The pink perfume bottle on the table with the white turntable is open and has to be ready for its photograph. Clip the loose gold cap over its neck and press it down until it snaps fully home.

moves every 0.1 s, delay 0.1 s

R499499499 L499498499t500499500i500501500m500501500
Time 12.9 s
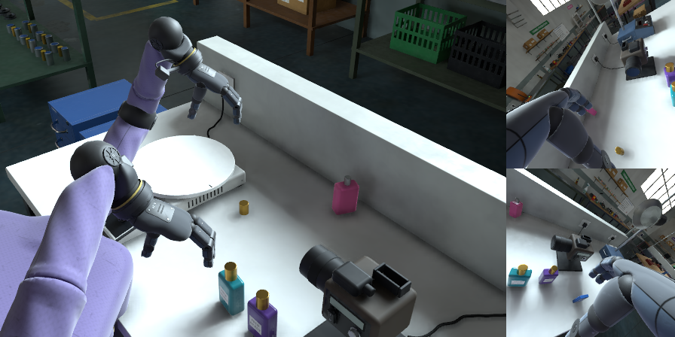C535 R469650403499600500600501490083t517489604i526592607m507592607e435628333 L477643505501600500400501510083t517511604i526408607m507408607e426661537

L501503501501499500500t500489501i500512500m500512500
L505512505503498500500
L510521509506497500500t500486501i500511500m500511500
L514529513508495500500t500494500i500504500m500504500
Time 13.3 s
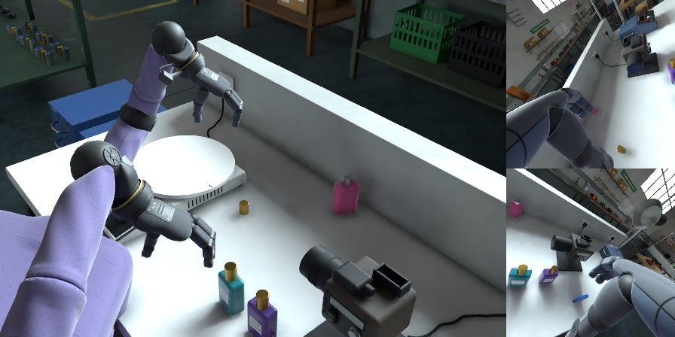C535 R469650403499600500600501490083t517489604i526592607m507592607e435628333 L479647507501600503400500508067t517501605i526419607m507419607e425663538

L515536515509494500500t500495500i500505500m500505500
L517541516509495500500t500498500i500501500m500501500
L516544515509495501500t500489500i500507500m500504500
L514546514509494501500t500499500i500501500m500501500
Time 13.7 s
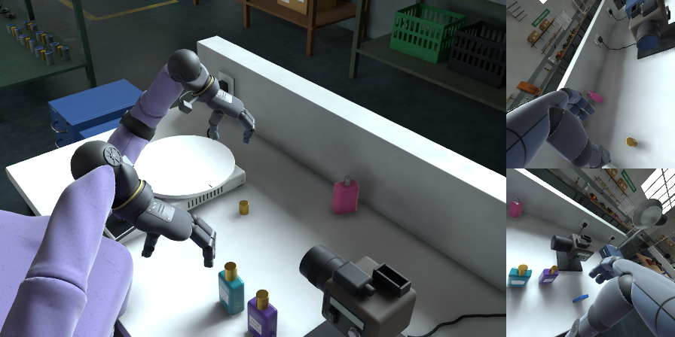C535 R469650404499600499600501490083t517489604i526592607m507592607e435628333 L487663515499599516400499500056t517495606i526423607m507423607e424671541

L512547511509494500500t500490499i500508499m500504499
L510549509509495500500t500504500i500501500m500501500
L507550506508495500500
L504550504508495500500
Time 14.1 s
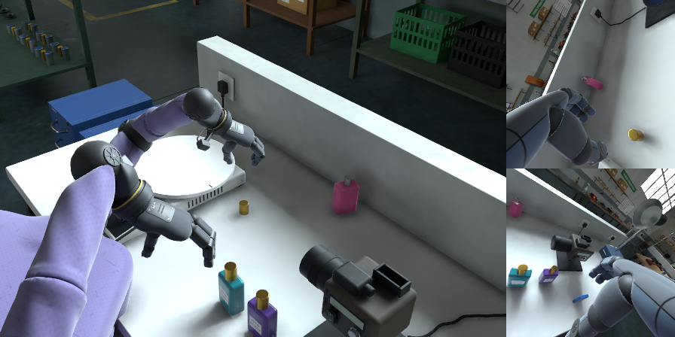C535 R469650403499600500600501490083t517489604i526592607m507592607e435628333 L492685520496596529400499491047t517490606i526427606m507427606e420681544

L502546502507496500500i500499500m500499500
L501539500505497500500
L500529499503498500500
L499519499
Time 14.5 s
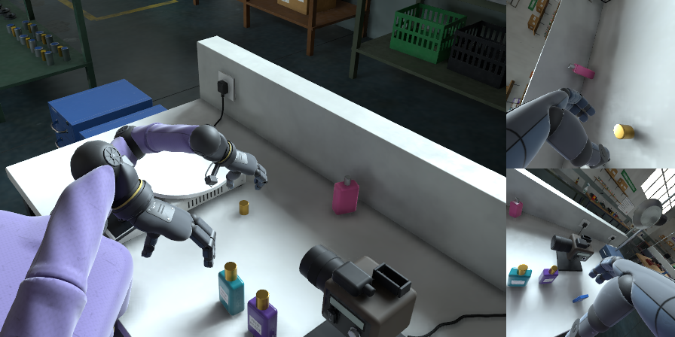C535 R469650404499600500600501490083t517489604i526592607m507592607e435628333 L494704521494593537401500485052t517494606i526426607m507426607e417687546

L498510499
hold
hold
hold
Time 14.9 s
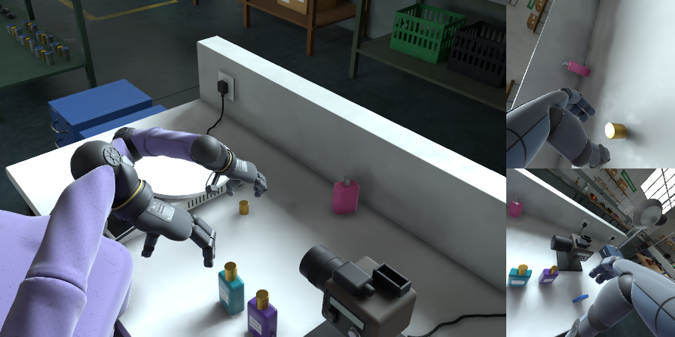C535 R469650403499600500600501490083t517489604i526592607m507592607e435628333 L494708521494593537401500485053t517494606i526426607m507426607e415688546

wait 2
L498497499
L498496498
hold
L499498499
hold
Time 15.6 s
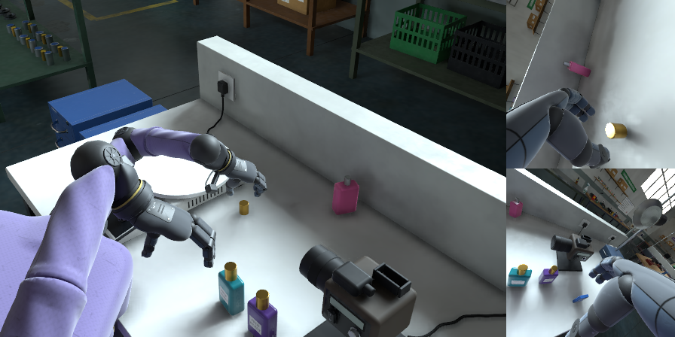C535 R469650403499600499600501490083t517489604i526592607m507592607e435628333 L493707521494593537401500485053t517494606i526426607m507426607e415688546

L499500500
L500506500
L501514500
L501520500
L500523500500500499500t500496500i500505500m500505500
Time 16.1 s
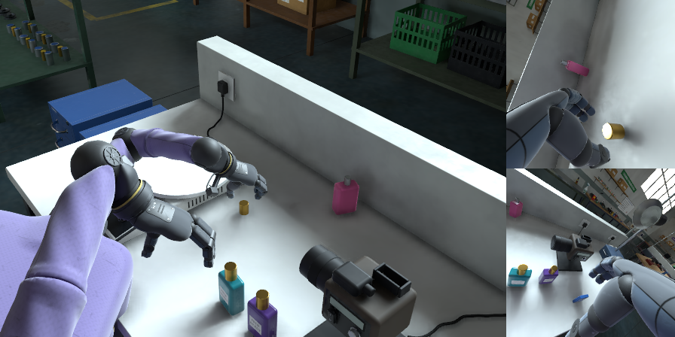C535 R469650403499600500600501490083t517489604i526592607m507592607e435628333 L494712521494593537401500485053t517494606i526426607m507426607e414689546

L499519499t500495500
L499512499i500505500m500505500
L499505500t500496500i500504500m500504500
Lt500501500i500501500m500501500
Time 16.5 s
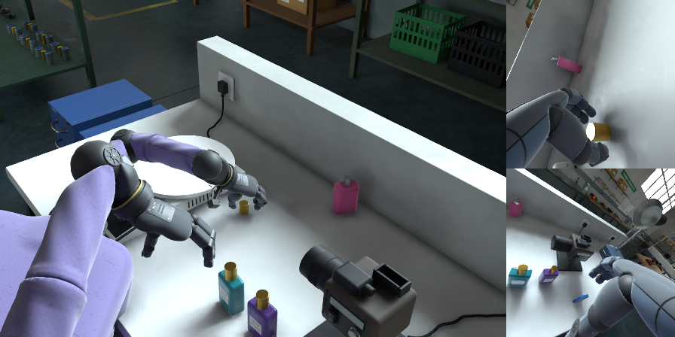C535 R469650404499600499600501490083t517489604i526592607m507592607e435628333 L494720522495593537401500485043t517490606i526431607m507431607e413691546

L499499499t500492499i500506499m500503499
Lt500497500i500504500m500504500
Lt500496500i500505500m500505500
Lt500496500i500504500m500504500
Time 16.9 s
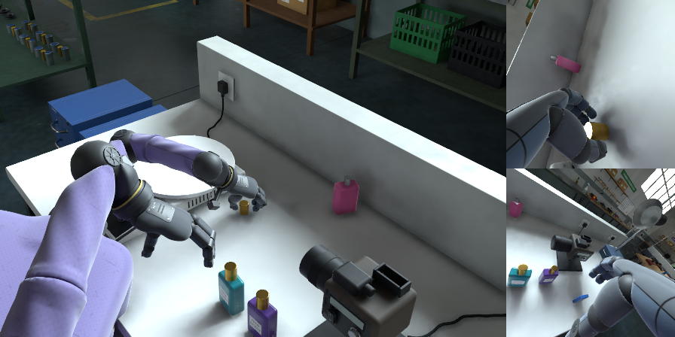C535 R469650404499600499600501490083t517489604i526592607m507592607e435628333 L494720522495593537401500485035t517485605i526435606m507435606e413691546

Li500505500m500505500
Lt500496500i500505500m500505500
Lt500496500i500505500m500505500
Lt500496500i500505500m500505500
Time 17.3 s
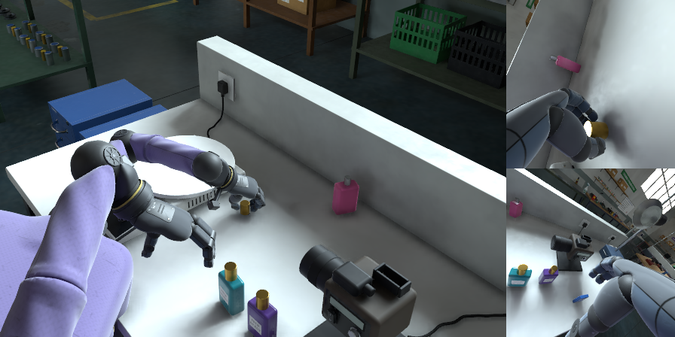C535 R469650403499600500600501490083t517489604i526592607m507592607e435628333 L494720522495593537401500485026t517482605i526440606m507440606e413691546

Lt500501500i500499500m500505500
Li500499500m500505500
Lm500505500
hold
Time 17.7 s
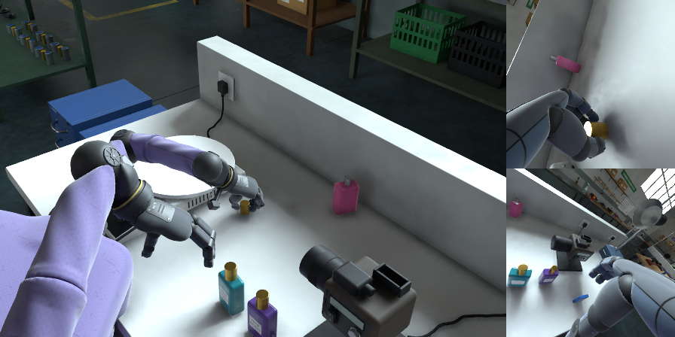C535 R469650403499600500600501490083t517489604i526592607m507592607e435628333 L494720522495593537401500485023t517482606i526443607m507443607e413691546

Lm500506500
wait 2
Lt500498500i500500499m500502500
Lt501485497i500509496m500505498
Lt502477494i500514494m500508497
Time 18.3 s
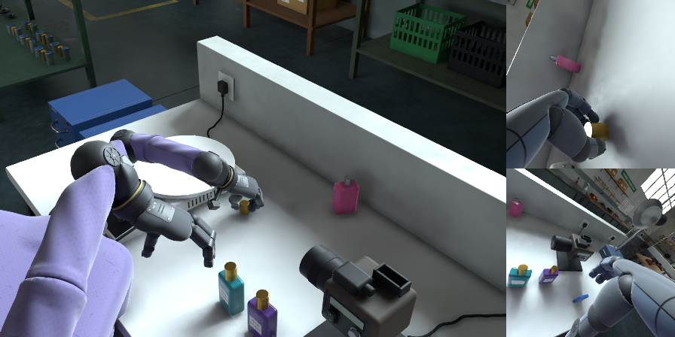C535 R469650403499600499600501490083t517489604i526592607m507592607e435628333 L494720522495593537401500485021t517481606i526445607m507445607e413691546

Li500514494m500508497
Lt503477493i500516493m500509497
Lt504476492i500517492
hold
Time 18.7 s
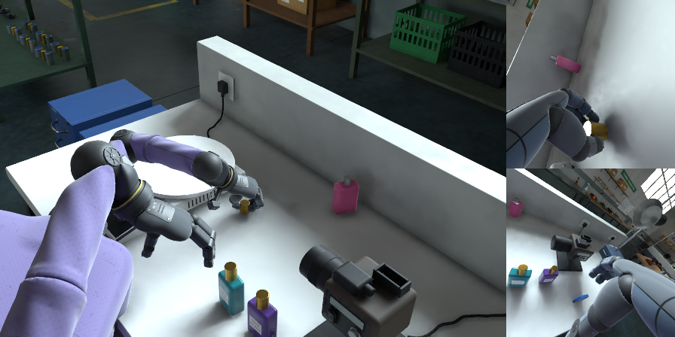C535 R469650403499600500600501490083t517489604i526592607m507592607e435628333 L494720522495593537401500485018t516479605i526446606m507446606e413691546

hold
L499490499500501500500
L499481499500502500500
L499471499500503500500
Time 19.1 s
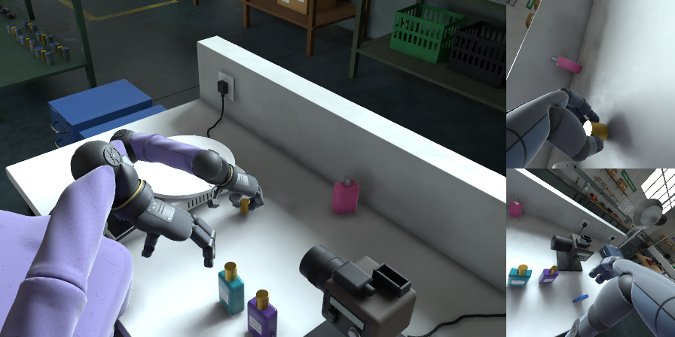C535 R469650404499600499600501490083t517489604i526592607m507592607e435628333 L494718522495593537401500486018t516479605i526446606m507446606e413691546

L499464499500503500500
L503456499500503500500
L507451500500504500500
L515451500500504500500
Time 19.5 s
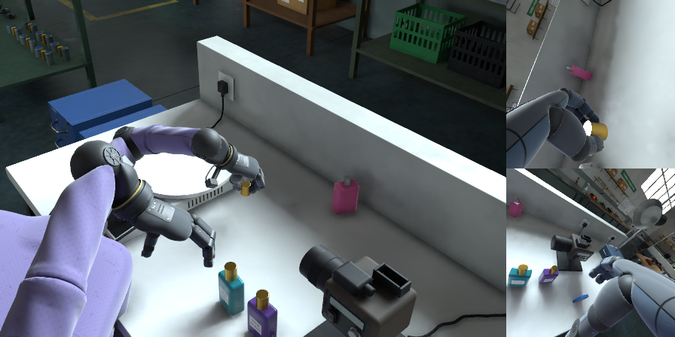C535 R469650404499600499600501490083t517489604i526592607m507592607e435628333 L495702522497593537400500491018t516479605i526446606m507446606e416688546

Re501501500 L523455500500504500500e527475491
L533464500500504500500t505475491i500517491m500510496
L540471501501503499500t505472489i500520490m500511495
L546483500501503500500t506469488i500522489m500512495
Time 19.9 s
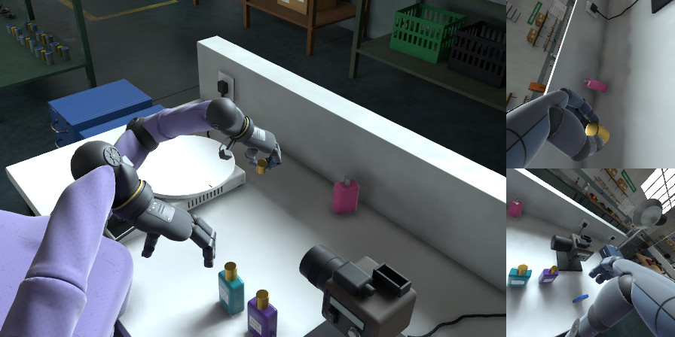C535 R469650403499600500600501490083t517489604i526592607m507592607e435628333 L507685522498593537400500497017t516479605i526446606m507446606e426678542

L548490500500504499500t506468486i500522488m500513494
L549495501500504499500
L549497501501504499500t506467486m500512495e532486476
L550499500501504499500
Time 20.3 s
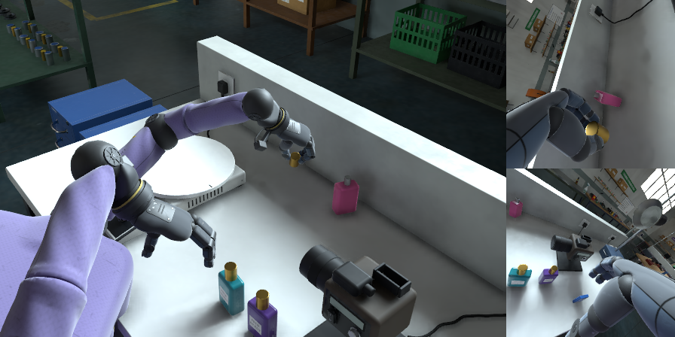C535 R469650404499600499600501490083t517489604i526592607m507592607e435628333 L529682523500593537400499502016t516478605i526446606m507446606e440671534

L548499501500503499500
L544502501500503499500
L539503500501503499500
L534506500501503499500
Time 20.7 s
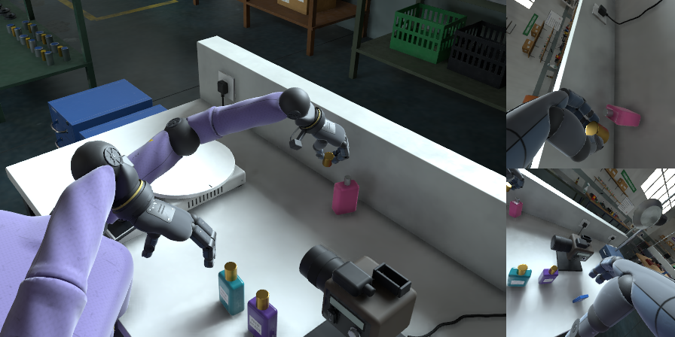C535 R469650403499600499599501490083t517489604i526592607m507592607e435628333 L549682523502593536400499507016t515478605i526446606m507446606e455667521

L529509500
L520511500500501499500
L509510500
L502506500t507470487i500520489
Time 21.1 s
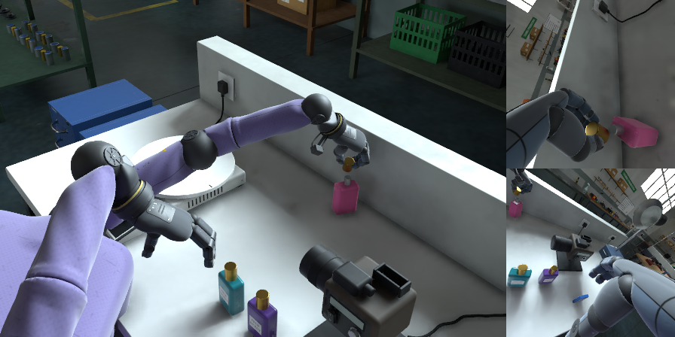C535 R469650403499600500599501490083t517489604i526592607m507592607e435628333 L561688523503593536400499510016t515478605i526446606m507446606e466668507

L499501499501500499500t507476492i500516493m500509497
L498499498t507477492
hold
Lm500509496
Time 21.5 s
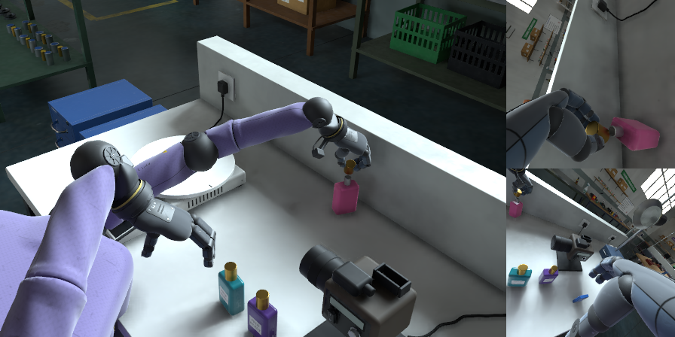C535 R469650403499600499600501490083t517489604i526592607m507592607e435628333 L561689523504593537400500510017t517479605i526446607m507446607e466668508

hold
hold
L496499498t504475491i500518491m500510495
hold
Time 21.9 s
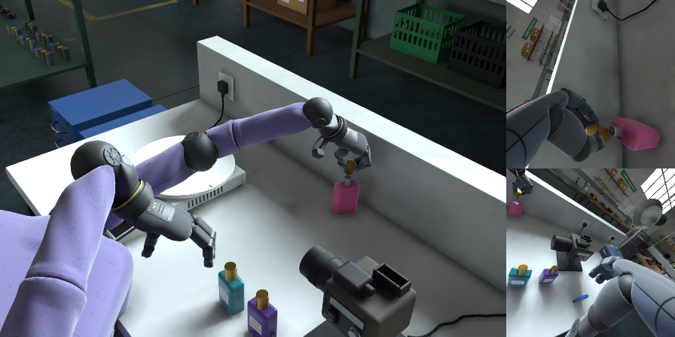C535 R469650403499600499599501490083t517489604i526592607m507592607e435628333 L561689523504593537400500510017t517479605i526446607m507446607e466669508

Lt505474491
Lt505473490i500518491m500510496
hold
L498498499499500500500
L498498499496500500500
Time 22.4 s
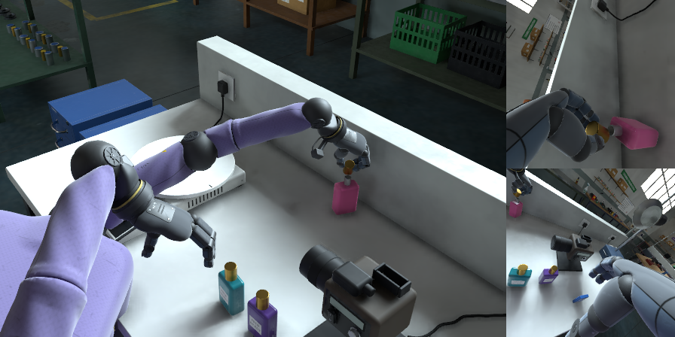C535 R469650403499600500600501490083t517489604i526592607m507592607e435628333 L561689523503593537400500510017t517479605i526446606m507446606e465669509

L498498499492499499500
L498498498489498499500
L497497499486498499500
L498497499485498500500
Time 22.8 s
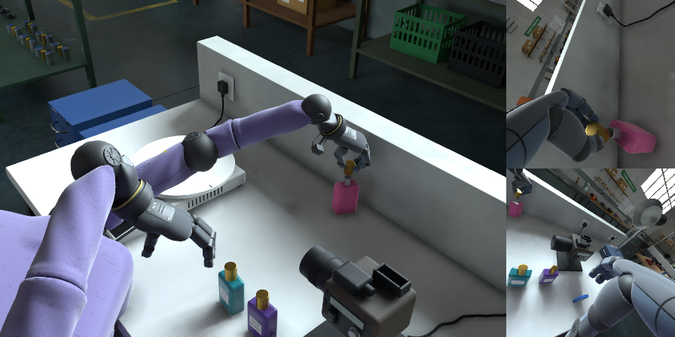C535 R469650404499600499600501490083t517489604i526592607m507592607e435628333 L561689523504596527400502508017t517479605i526446606m507446606e466669507

L498497499487498500500
L496498496492499499500t506471489i500519490m500511495
L495499499496499499500t506470488i500520490
L495500499498499500500
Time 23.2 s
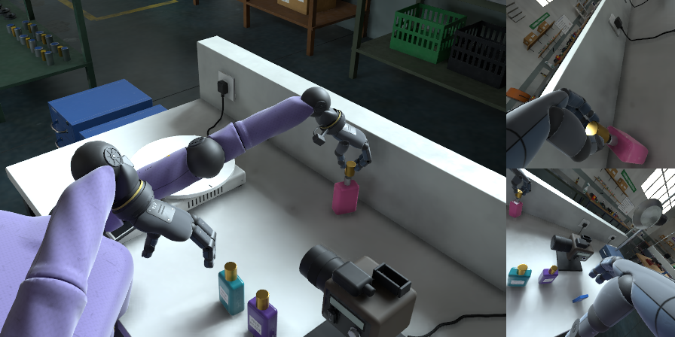C535 R469650403499600500599501490083t517489604i526592607m507592607e435628333 L561688522504600509400503506017t517479605i526446606m507446606e470667499

Le502501496
hold
hold
hold
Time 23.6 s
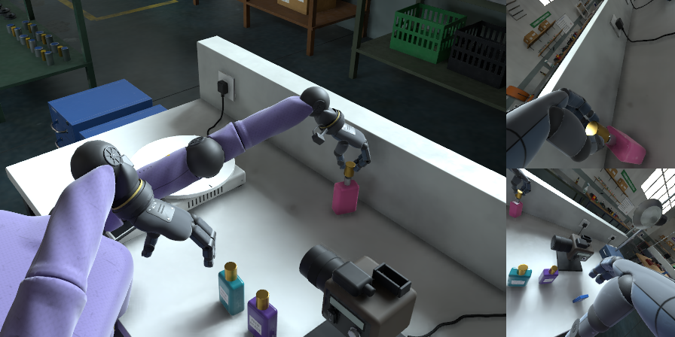C535 R469650403499600499599501490083t517489604i526592607m507592607e435628333 L561689522503600507400503505017t517479605i526446606m507446606e470667499

L496500499e499504505
L497502498e497506511
L497505499
L496505498
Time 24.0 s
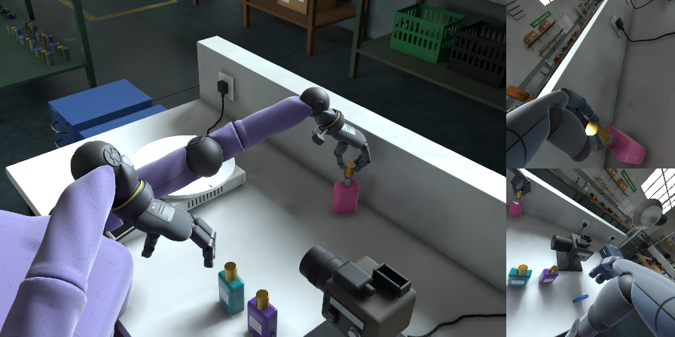C535 R469650404499600499600501490083t517489604i526592607m507592607e435628333 L561690522503600507400503505017t517479605i526446606m507446606e468668503

L496504498
L497504499
L497505498
L497505498
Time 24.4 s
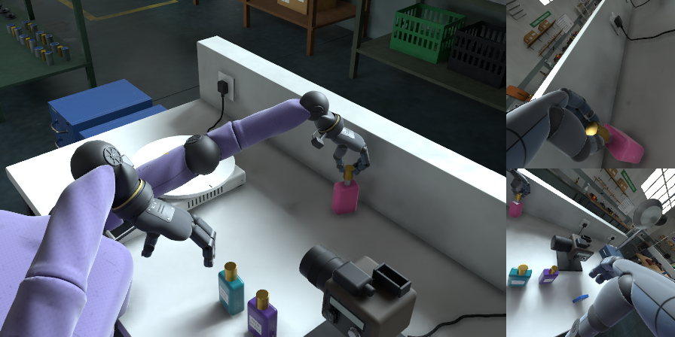C535 R469650404499600499600501490083t517489604i526592607m507592607e435628333 L561692523504600507400503505017t517479605i526446606m507446606e467670506

L497504499
L497504498
L497504498
L498504498
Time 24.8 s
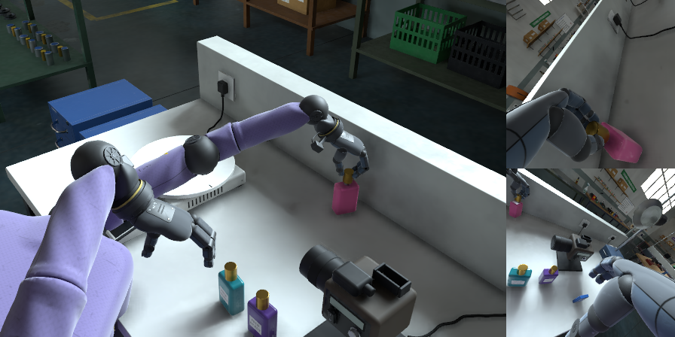C535 R469650403499600500600501490083t517489604i526592607m507592607e435628333 L561694522504600507400503504017t517479605i526446606m507446606e466672509

L498505498
L497505498
L497504499
L498506499t506467486i500522488m500513494
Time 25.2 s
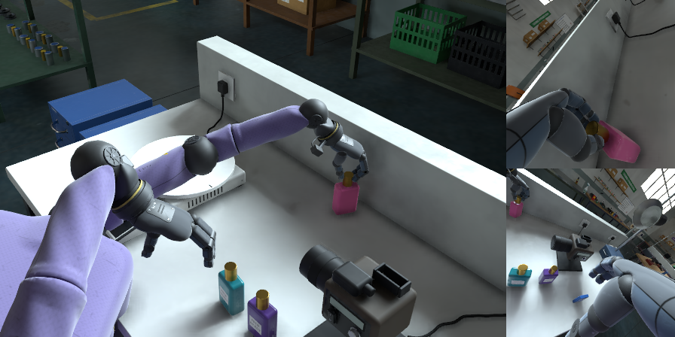C535 R469650403499600500600501490083t517489604i526592607m507592607e435628333 L560696522504600507400504504017t517479605i526446606m507446606e465673511

R499499499 L498508499
L498510499
L498512499
L498499499500500501500
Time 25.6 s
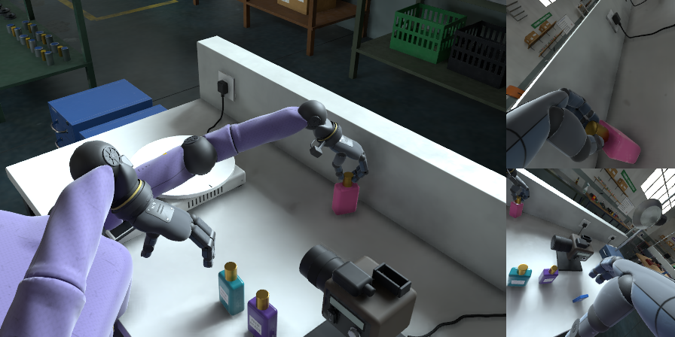C535 R469650403499600500600501490083t517489604i526592607m507592607e435628333 L561697522505600507400505504016t516478605i526447606m507447606e465674512

Lt505467486m500512495
hold
hold
hold
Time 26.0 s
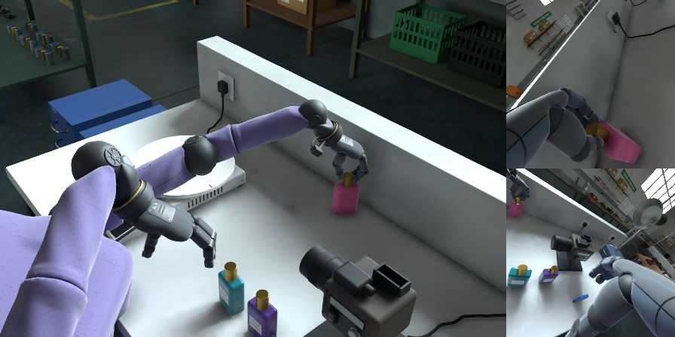C535 R469650403499600500599501490083t517489604i526592607m507592607e435628333 L561697522504600507400504504016t516479605i526447606m507447606e465674511

hold
L498497499501500501500
L498496499
L498496498t505469488i500520490m500511496
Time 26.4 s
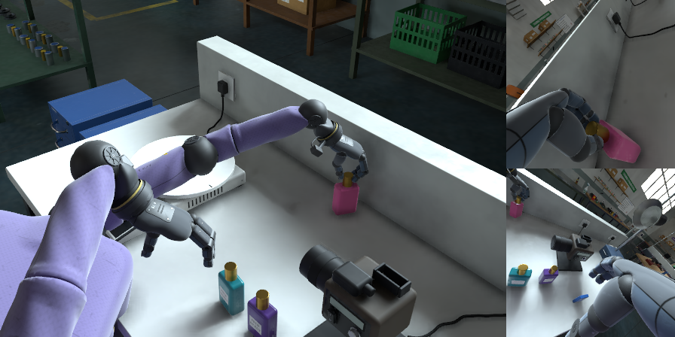C535 R469650404499600499600501490083t517489604i526592607m507592607e435628333 L561697522503600507400503504016t515479605i526447606m507447606e466673510

L497496499t504476492i500515493m500508497
hold
Lt505475491i500517492m500509496
Lt505471489i500519490m500510496
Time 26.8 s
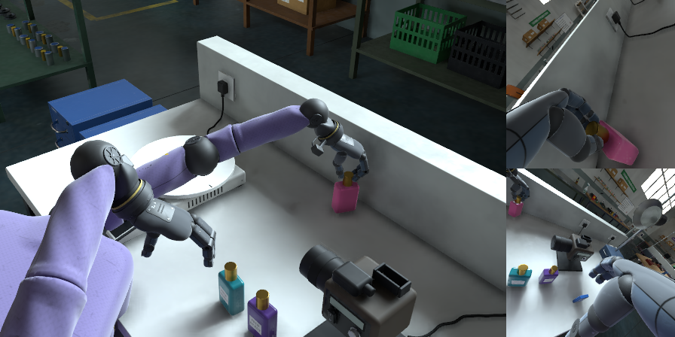C535 R469650404499600499600501490083t517489604i526592607m507592607e435628333 L561696522503600507400503504017t515479605i526446606m507446606e466673510

Lt505468487i500521489m500512495
Lt506467486i500522488
hold
L497499498
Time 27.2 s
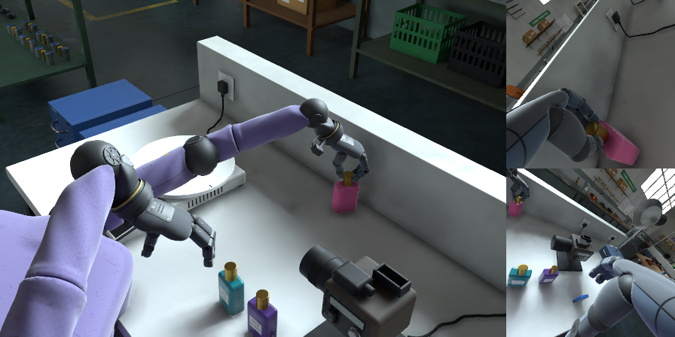C535 R469650404499600499600501490083t517489604i526592607m507592607e435628333 L561696522503600507400503504017t515478605i526446606m507446606e466673510

L497501498t503479494i500514494m500507497
Lt500496499i500502499m500501499
Lt500502500i500498500m500498500
Lt500503500i500496500m500496500
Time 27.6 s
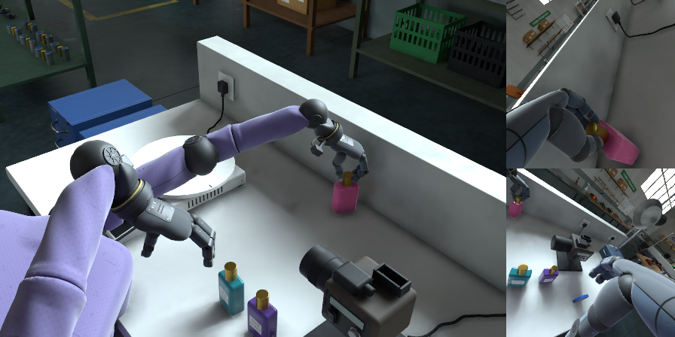C535 R469649404499600500600501490083t517489604i526592607m507592607e435628333 L560696522504600507400503504018t515479605i526446606m507446606e465673511

Lt501505500i500494500m500494500
L498499499i500493500m500493500
Lt502501500i500496500m500495500
Lt501498500m500498500
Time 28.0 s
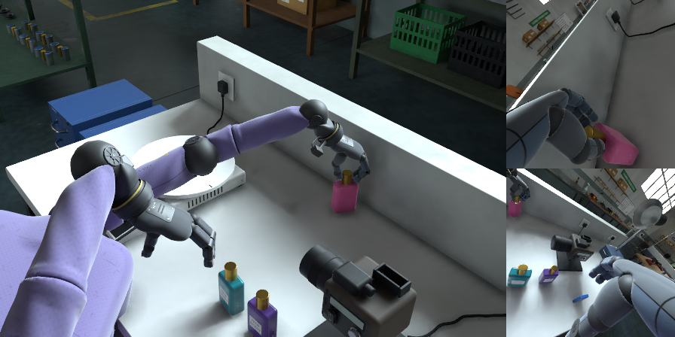C535 R469650404499600499599501490083t517489604i526592607m507592607e435628333 L561697522503600507400503504030t516484605i526438606m507438606e466674510

L496495498t501507500i500491500m500491500
L494489496t500520500i500479500m500479500
L491482494t500526499i500473500m500473500
L488474490t500521499
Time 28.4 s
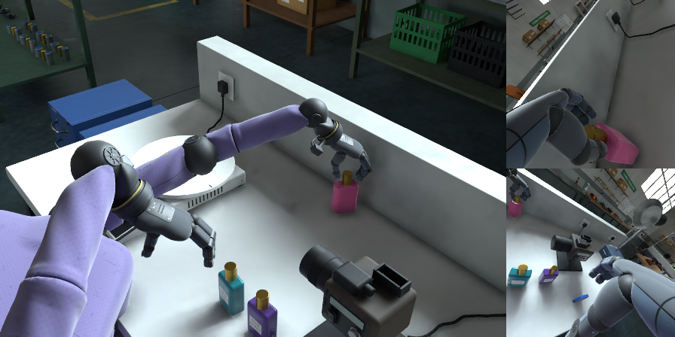C535 R469650404499600499599501490083t517489604i526592607m507592607e435628333 L560695522503600507400503504047t517491606i526428607m507428607e465673511

L484468487
L480464484
L477463482
L477466482i500499500m500499500
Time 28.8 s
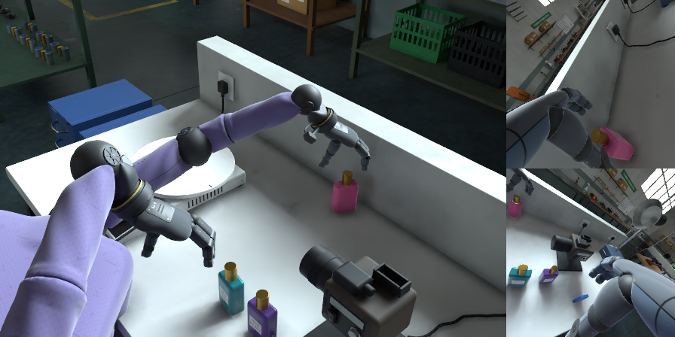C535 R469650404499600499600501490083t517489604i526592607m507592607e435628333 L554683517504600508400503504083t517511604i526409607m507409607e461669515

L480472483e492488503
L484479487
L488485491
L493493495
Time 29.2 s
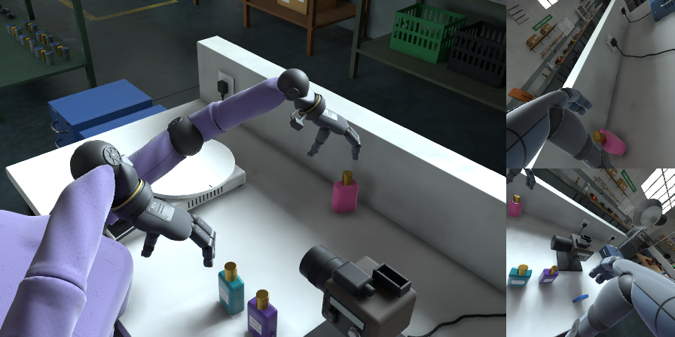C535 R469649404499600499600501490083t517489604i526592607m507592607e435627333 L546670510504600508400503504083t517511604i526408607m507408607e456663518

hold
L499498499
hold
hold
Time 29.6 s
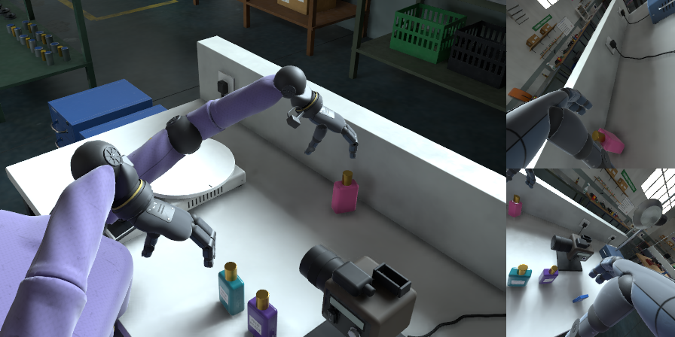C535 R469650404499600499600501490083t517489604i526592607m507592607e435627333 L545669510504600507400503504083t517511604i526408607m507408607e456663518

hold
hold
hold
L499498498
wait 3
